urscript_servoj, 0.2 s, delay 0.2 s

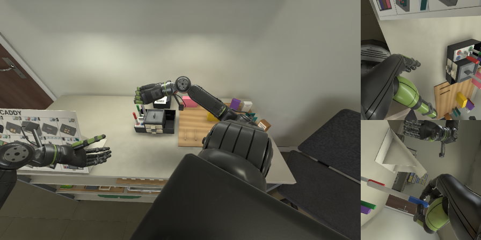R joints -10 53 24 112 102 -46 -116, 491 -384 253, 94 -6 -33, 8 99 7, 1, tips 18 35 105, 19 58 108, 7 45 63, -10 44 56, -22 41 51. L joints 63 10 -65 74 92 -72 110, 464 -144 182, -43 -88 -20, -28 -8 96, 96, tips 15 12 123, 21 -106 124, 4 -106 125, -13 -107 122, -28 -104 102. Torso joints 452. Base. Head -58 47. Camera 65 -70 620, 36 -58 -73, -85 -53 0
servoj([-0.1690, 0.9255, 0.4270, 1.9480, 1.7743, -0.8089, -2.0184]) # right
rq_move(251) # right
set_thumb([0.018, 0.035, 0.105]) # right
set_index([0.019, 0.058, 0.108]) # right
set_middle([0.007, 0.045, 0.063]) # right
set_ring([-0.010, 0.044, 0.056]) # right
set_little([-0.022, 0.041, 0.051]) # right
servoj([1.1066, 0.1763, -1.1309, 1.2966, 1.6045, -1.2630, 1.9175]) # left
rq_move(0) # left
set_thumb([0.015, 0.012, 0.123]) # left
set_index([0.021, -0.106, 0.124]) # left
set_middle([0.004, -0.106, 0.125]) # left
set_ring([-0.013, -0.107, 0.122]) # left
set_little([-0.028, -0.104, 0.102]) # left
set_torso([0.452])
set_base([0.000, 0.000, 0.0000])
set_head([-1.0121, 0.8210])

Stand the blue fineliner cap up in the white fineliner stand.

servoj([-0.0203, 0.8461, 0.2106, 1.7924, 1.7803, -0.8188, -2.2624]) # right
rq_move(255) # right
set_thumb([0.018, 0.037, 0.104]) # right
set_index([0.020, 0.052, 0.104]) # right
set_middle([0.007, 0.045, 0.064]) # right
set_little([-0.022, 0.041, 0.052]) # right
servoj([1.1067, 0.1781, -1.1309, 1.3027, 1.6039, -1.2628, 1.9210]) # left
set_base([0.000, 0.000, 0.0002])
